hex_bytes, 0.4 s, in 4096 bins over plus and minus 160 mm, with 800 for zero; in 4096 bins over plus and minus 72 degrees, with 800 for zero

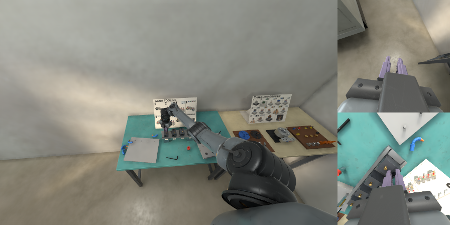R -26 830 583, 0 100 1, -84 0 54, 12. L -461 707 -189, -59 79 15, 39 12 91, 20. Base. Head -65 46. Camera 1810, 0 72 69, 100 0 0

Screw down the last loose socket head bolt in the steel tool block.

80280A804802803954FFF800800800800800800C83800800800800800
